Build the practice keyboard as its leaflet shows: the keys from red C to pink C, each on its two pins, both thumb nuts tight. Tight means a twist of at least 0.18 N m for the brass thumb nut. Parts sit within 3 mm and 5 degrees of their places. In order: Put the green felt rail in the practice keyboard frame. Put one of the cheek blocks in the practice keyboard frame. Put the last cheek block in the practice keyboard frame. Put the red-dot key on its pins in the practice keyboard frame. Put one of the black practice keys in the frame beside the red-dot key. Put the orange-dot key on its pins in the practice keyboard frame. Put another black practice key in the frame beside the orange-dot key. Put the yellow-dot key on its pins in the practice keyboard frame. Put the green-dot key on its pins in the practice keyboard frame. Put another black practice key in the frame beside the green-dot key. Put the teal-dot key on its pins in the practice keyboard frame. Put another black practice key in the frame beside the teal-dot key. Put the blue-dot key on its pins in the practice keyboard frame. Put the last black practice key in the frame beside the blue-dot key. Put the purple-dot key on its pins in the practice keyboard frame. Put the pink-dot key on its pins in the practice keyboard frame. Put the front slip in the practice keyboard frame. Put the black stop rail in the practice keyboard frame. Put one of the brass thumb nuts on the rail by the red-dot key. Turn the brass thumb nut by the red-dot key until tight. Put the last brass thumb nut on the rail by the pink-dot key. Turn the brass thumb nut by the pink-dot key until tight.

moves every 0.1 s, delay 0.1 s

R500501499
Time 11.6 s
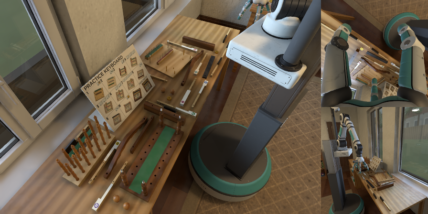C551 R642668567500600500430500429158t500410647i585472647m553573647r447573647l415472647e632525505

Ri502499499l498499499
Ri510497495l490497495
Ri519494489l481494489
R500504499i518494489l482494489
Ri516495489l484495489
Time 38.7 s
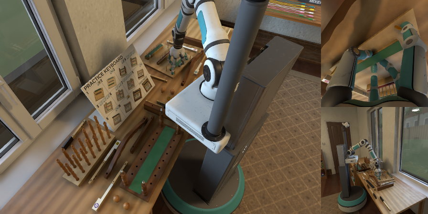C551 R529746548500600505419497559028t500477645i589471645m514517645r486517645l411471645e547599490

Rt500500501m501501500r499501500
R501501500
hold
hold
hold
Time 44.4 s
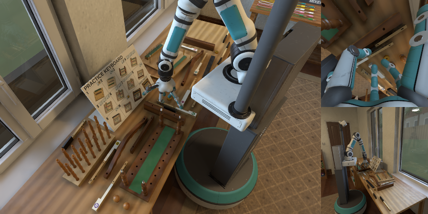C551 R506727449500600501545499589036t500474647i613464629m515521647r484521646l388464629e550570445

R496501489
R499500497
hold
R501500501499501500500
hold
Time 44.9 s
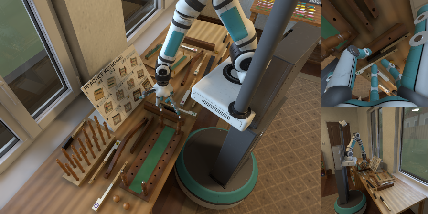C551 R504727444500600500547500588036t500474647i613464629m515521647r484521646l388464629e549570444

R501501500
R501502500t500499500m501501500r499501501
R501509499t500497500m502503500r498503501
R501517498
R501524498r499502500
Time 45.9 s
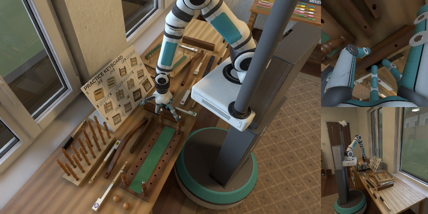C551 R504741444500600500547500588042t500471647i613464629m517524647r483523647l388464629e537580444

R501506500t500506500m496495500r503495500
Rt500506499r500499499
Rt500511494i498501502m495492495r505492495l502500502
Rt500520487i495501504m490484489r511484489l506502505
Rt500527481i494502505m486478484r515478484
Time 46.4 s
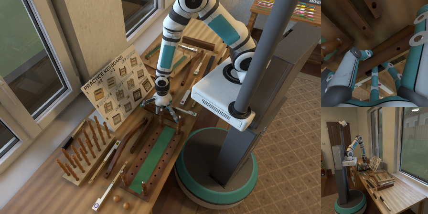C551 R504744443500600500547500588028t500479647i612464630m512519647r487519646l388464630e534582444

Ri494502505r513479485l506502505
Ri494502505m489479487r510479487l506502505
R501499500i494502505m491479488r508479488l506502505
R502491500i494502504l506502504
R502480502500499500500i494502504m492479488r507478488l506502504
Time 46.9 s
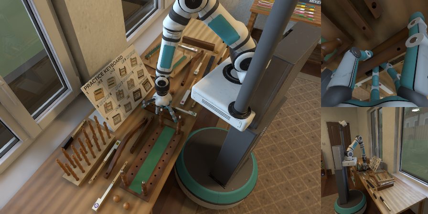C551 R504743443500600500547500588024t500480646i603467637m509518645r491518645l398467638e534582444

R501471511500494501500i493502504m493479487l507502504
R500467523500488500500i493502504m493478487l507502504
R499471536500478499500i493502504r507478487l506502503
R499478546500468499500i494502503m494478487r506478487l505502503
R498485548500463499500i495502503l504502502
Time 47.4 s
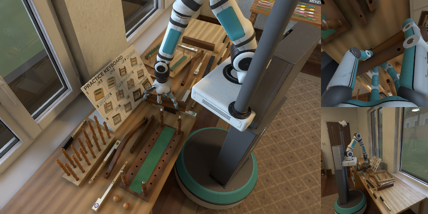C551 R504728455500600500524500597023t500480646i593470643m509517645r491517645l407470643e546572449

R498489545500461499500
R498491543500459500500m495478487r505477487l502501501
R498491542501458500500
R499492541501457499500
R499492540501456499500t500527482m496478488r504478488l501500500
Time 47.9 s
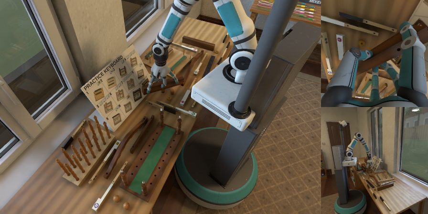C551 R502722481501600500444500583023t500479646i589471645m509516645r491516645l410471645e552571462

R500492539501456500500
R500492538501456500500m497478489r503478488
R499492538501455500500
R499492539501456500500
R499492539501457500500m498478489r502478489
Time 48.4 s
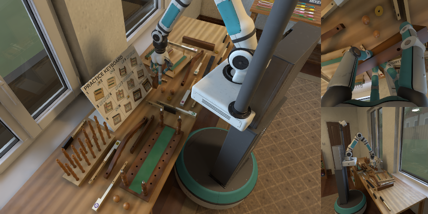C551 R501718500500600501403500523023t500479646i589471645m510516645r491516645l411471645e554571468

R500492540502457500500
R499492542502457500500
R499491545501458500500t500528481m499478489r501477488
R499492549501459500500
R499496550501464501500
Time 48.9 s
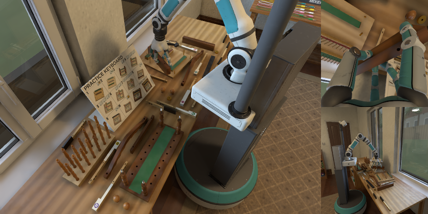C551 R500714523498600502415500447023t500479646i589471645m510516645r491516645l411471645e556574477

R499504546501471501500m500478489r500477489
R499511536501481500500
R500516521501491500500
R501514508m501478490r499477489
R502507501
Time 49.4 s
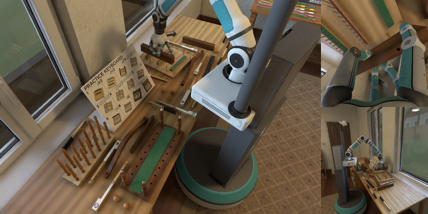C551 R498719542497600502442500419023t500479646i589471645m510516645r490516645l411471645e553583489

R502501500
hold
Rm502478490r498477489
R501501500
R501503499501499500500
R501505498502499500500m503478490r497477489
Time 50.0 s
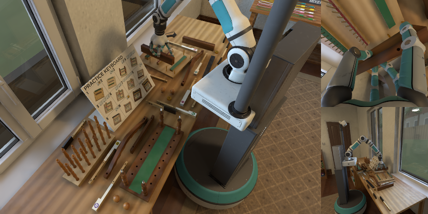C551 R498719542497600502441500419023t500479646i589471645m510516645r490516645l411471645e553583489

R502505499
R503503501
R502502500m504478491r497477490
R501501498
R501502498
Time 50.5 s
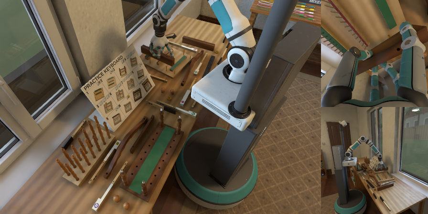C551 R498721542497600504442502419023t500478646i589471645m511516645r490516645l411471645e552584489

R502503500t500529480m505478490r496477489
R502503501
hold
R502500500m506478491r495477490
hold
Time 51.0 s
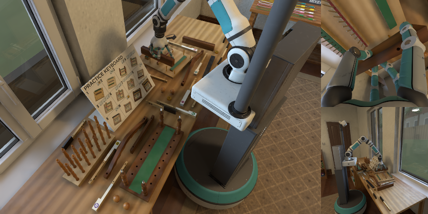C551 R499723542497600504442502419023t500478646i589471645m511515645r490516645l411471645e552585490

hold
Rm506478491r494477490
hold
R502500500
hold
Rm507478491r493477491
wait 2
R502500500500501500500
R502501499
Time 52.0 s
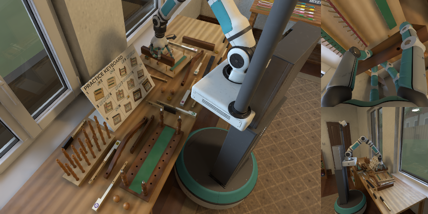C551 R499723542497600504442502419024t500478646i589471645m512515646r489515646l411471645e552585490

R501502499500501500500
R501503499
R502504500
R503504501
R502503501
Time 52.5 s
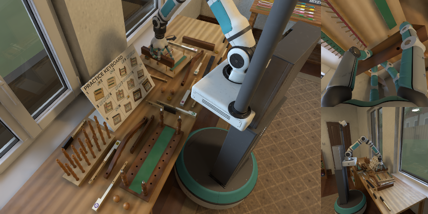C551 R499724541497600504441502419024t500478646i589471645m512515646r489515646l411471645e551585490

R501502499
R500503498
R501504500
R501505501
R501505501
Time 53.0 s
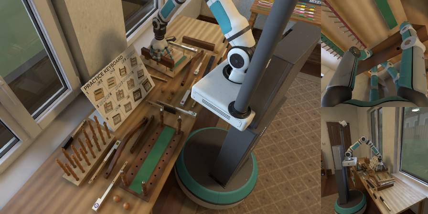C551 R498726541497600504441502419025t500478646i589471645m513515646r488515646l411471645e550587491

R501505500
R502505500
R502506500
R502506500
R501505500
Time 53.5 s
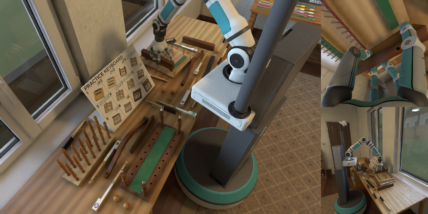C551 R498729541498600504441502419025t500478646i589471645m513515646r488515646l411471645e549589492

R501505500
R502506500
R502506500
R502505500
R502505500t500531479m505479491
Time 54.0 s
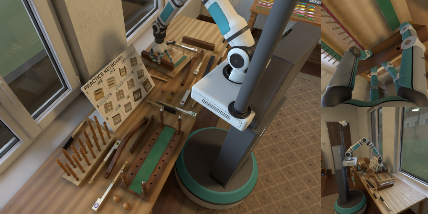C551 R498732541497600504441502419025t500478646i589471645m513515646r488515646l411471645e548590493

R502505500
R502506500
R502506500
R501506500
R501505500
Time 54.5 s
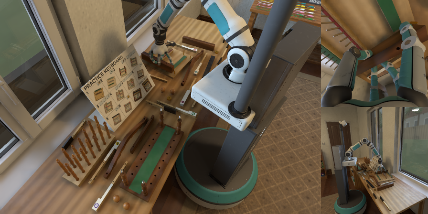C551 R498736541497600504441502419025t500478646i589471645m513515646r488515646l411471645e547592494

R502505500
R502505500
R501506500
R501506500
R501505500
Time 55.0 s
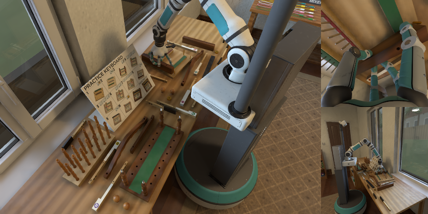C551 R498738541498600504441502419025t500478646i589471645m513515646r488515646l411471645e547594495

R501504500
hold
hold
R501500500
hold
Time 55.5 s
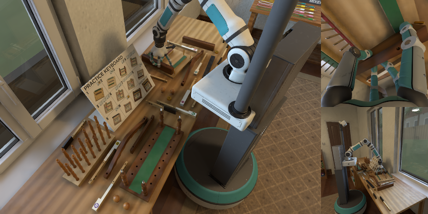C551 R498739541497600504441502419025t500478646i589471645m513515646r488515646l411471645e546595495

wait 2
R502501500t500524485m501485494r499484493
Rt500509496m500495498r500495498
R502502500t500499500m501500500r499500500
Rm501500500r499500500
Rm501500500r499500500
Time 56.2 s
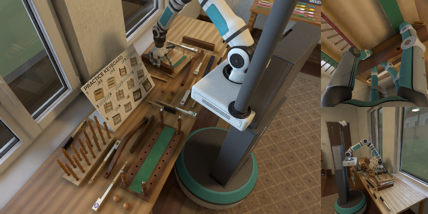C551 R498739541497600504441502419027t500476647i589471645m513516646r488517646l411471645e546595495

Rt500500499m501500500r499500500
Rt500498500m503502500r497502500
Rt500497499
Rm503502499r497502499
Rt500499500i506498497m501502500r498502500l494498497
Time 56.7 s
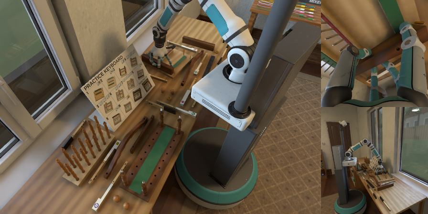C551 R498740541498600504441502419034t500473646i589471645m516519646r485519646l411471645e546595495

Rt500501500i513496492m500502500r499502500l487496493
Ri516495490m500502501r500502501l487496492
Rt500501500i515495490l487496492
Ri511496492l489496492
R501499500i507497494m500501500l491497493
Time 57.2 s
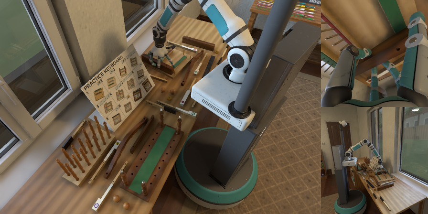C551 R498740541498600504441502419036t500474646i608465633m516521647r484521647l394466635e546595495

R501490500i504498496l494498494
R503480501t500498500m501502500r499502500l496498496
R508471507t500494500i503499498m503505500r497505499
R516468515
R530474528499499499500i502500498r498503500
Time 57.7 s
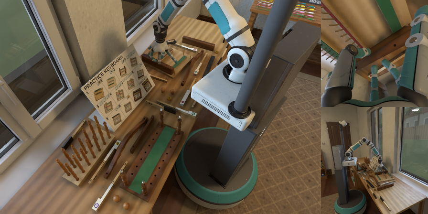C551 R501728545497600505441502419045t500469646i612463630m518525646r482524646l388463629e551588493

R541484539499498499500
R546493545499497499500
R547498546499496499500
R547500546499496500500
R547500546499496500500
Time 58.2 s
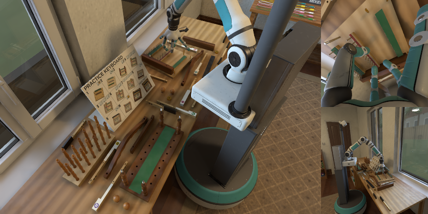C551 R525723568498600502446501416048t500468646i613464629m519526646r482526647l388463629e564589503

R548500545499496499500
R547500546500496499500
R547500546500496499500
R547501545500496499500
R546501545500497499500
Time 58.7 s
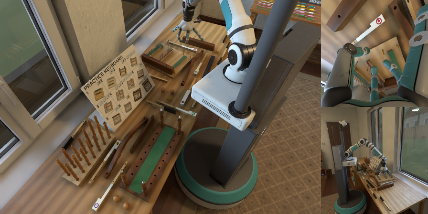C551 R550723592499600501453500412048t500468646i613464629m519526646r482526647l388463629e576599515

R545501544500497499500
R540503538
R534507531500499500500
R523511522500499500500
R514513514
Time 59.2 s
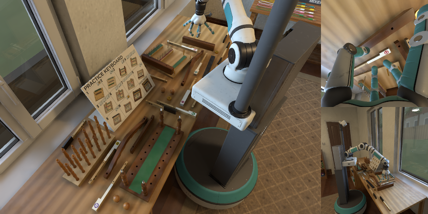C551 R569725611500600499456499410048t500468646i613464629m519526646r482526647l388463629e585613524

R507509506
hold
hold
hold
hold
hold
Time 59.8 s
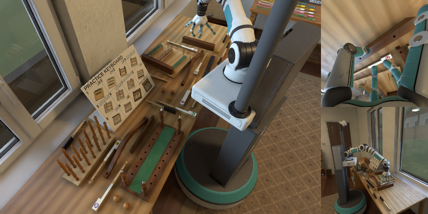C551 R570727612500600500456500410048t500468646i613464629m519526646r482526647l388463629e586615525

R500501501
hold
R501502500
hold
hold
hold
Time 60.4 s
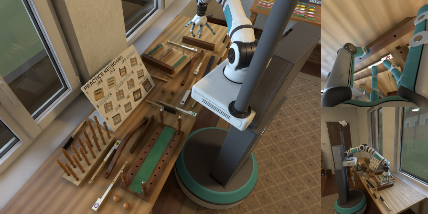C551 R570728613500600500456500410048t500468646i613464629m519526646r482526647l388463629e585616525

R500509501
R500517501
R500524500
R500525500
R501524500
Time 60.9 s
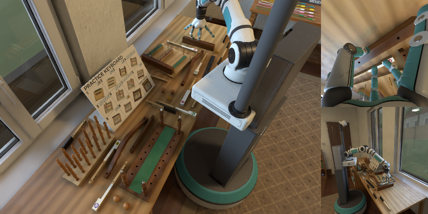C551 R570735613500600500456500410048t500468646i613464629m519526646r482526647l388463629e585620527

R501520500t500501500m499499500r501498500
R501515500t500504500m497496500r503496500
R501510501t500508500m495493500r505493500
R501506501t500510500m494491500r506491500
R501504500t500511500m494491500r504494500
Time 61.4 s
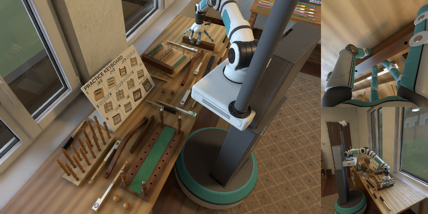C551 R570743613500600500456500410034t500475646i613464629m515520647r486520647l388463629e585627528

Rt500506497i498500502m496495497r504494497l501501502
Rt500514491i495502505m492489492r508488492l504502504
Rt500524483i494502505m488482486r513481486l506502505
Rt500525483i494502505m489482487r512481486l506502505
Rt500525484i494502505r511481487l506502505
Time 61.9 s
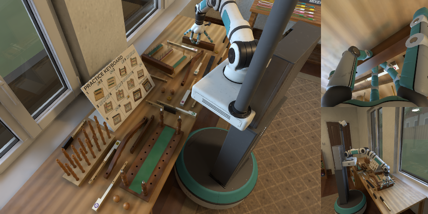C551 R569744613500600500456500410023t500479645i607465634m509517644r491517645l393465634e585627528

Ri494502505m492482489r508481488l506502505
Ri494502505l506502504
R502498500i494502504m493481490l506502504
R502490500i497501502r507480489l506502504
R501480500500501500500m494481489l507502504
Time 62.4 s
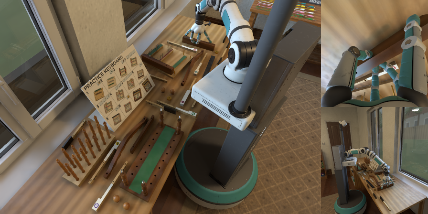C551 R570743613500600500456500410023t500479645i600468640m509517644r491517644l400468639e585627528

R498467498500505499500i497501502r506480488l507502504
R495458496500512499500
R491460493500527500500r505479488l505502502
R488468491499541500500m495480489
R486476490499547500500
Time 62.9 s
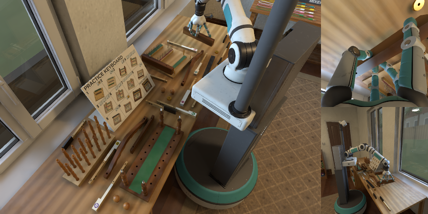C551 R566723610501600500425500434023t500478645i596469642m509516645r491516645l410471644e583611523

R486482490499548500500
R486487489499549500500m496480489r504479489l501500501
R486490490499549500500
R485492490499549500500
R484493489498549501500
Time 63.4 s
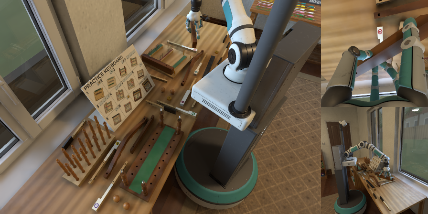C551 R557716604500600499402501519023t500478645i596469642m509516645r491516645l411471645e580604519

R484494489499549501500m497480489r503479488
R484495490499549501500
R484496489499549501500m498480490r502479489
R485496489499549501500
R484498488499548501500
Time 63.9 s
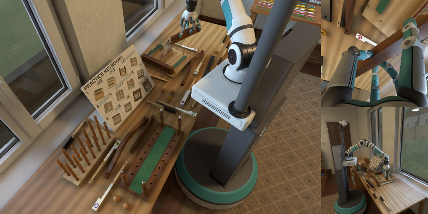C551 R548713599498600498447500585023t500478645i596469642m510516645r491516645l411471645e577600516

R483498488500548501500
R481499487500548501500m499480490r501479490
R479500485500546501500
R479504485500542501500
R480508485500536501500t500526483m500480490r500479489
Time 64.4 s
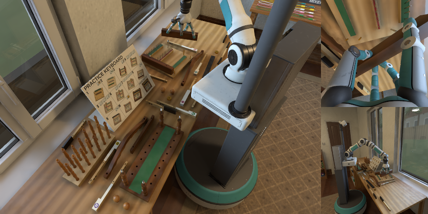C551 R536713591496600502539500592023t500478645i596469642m510516645r490516645l411471645e571595511

R486514489500523501500
R493517494500510501500
R498513497m501480490r499479490
hold
R501500500500500500500
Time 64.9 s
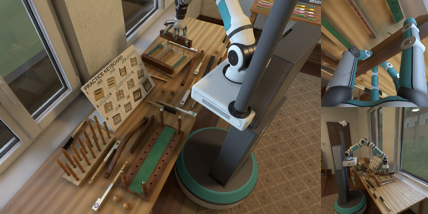C551 R531719588496600502558500582023t500478645i596469642m510516645r490515645l411471645e569596511

hold
Rm502480491r498479491
hold
R502502500500501501500
R502504500
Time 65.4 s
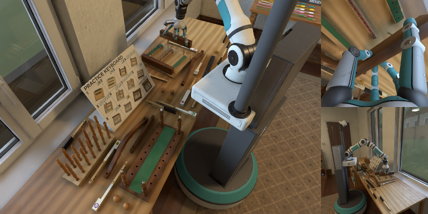C551 R531719588496600502558500581023t500478645i596469642m510516645r490516645l411471645e568596511

R502505500499501500500m503480491r497478490
R501504500
R501503500
R500502498
R500503498m504479491r496478490
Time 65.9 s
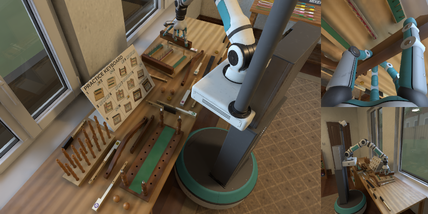C551 R531721588496600502559501581023t500478645i596469642m510516645r490515645l411471645e568598512

R501504499
R503504500
Rt500527482m505480491
hold
hold
R501499500m506480492r496478491
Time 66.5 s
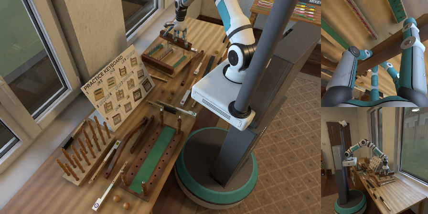C551 R532722587496600502559501581023t500478645i596469642m510515644r489515645l411471645e568598512

R501498500
R501497500
R502497500
R502497500
R502497500m506480492r495478490
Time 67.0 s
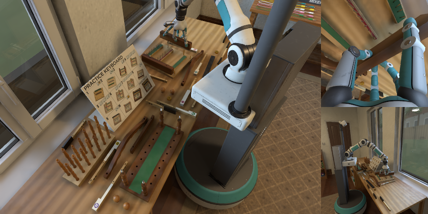C551 R532721587496600502559501581024t500478645i596469642m511515645r489515645l411471645e568597512

R501497500
R501497500
R501497500
R501497500
hold
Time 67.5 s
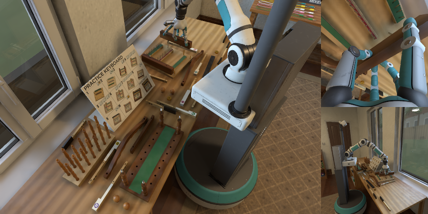C551 R531720587496600502559501581024t500477645i596469642m512515645r489515645l411471645e568597511

Rr494478491
hold
hold
R502501501501500501500
R502502501502500500500
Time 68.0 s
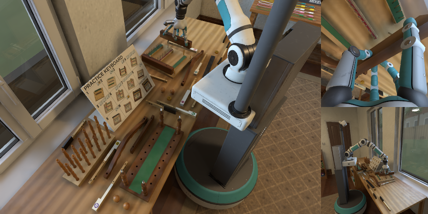C551 R531720588496600502559501581024t500477645i596469642m512515645r489515645l411471645e568597511

R502502501502499500500
hold
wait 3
R500500499
R500499498
hold
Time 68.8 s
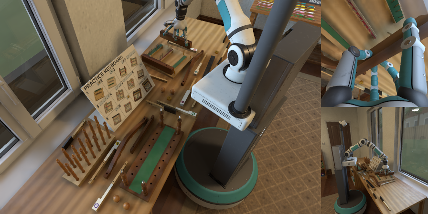C551 R531720588496600504558499581024t500477645i596469642m512515645r489515645l411471645e568596511

hold
hold
R501501500
R501502500499500499500
R502503500
R502503501499500499500
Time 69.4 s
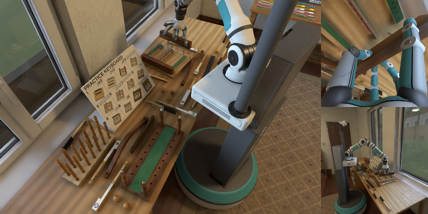C551 R531720587497600503558499581024t500477645i596469642m512515645r489515645l411471645e568596511

R503503501
R501503499
R500502497
R500503498
R502504500
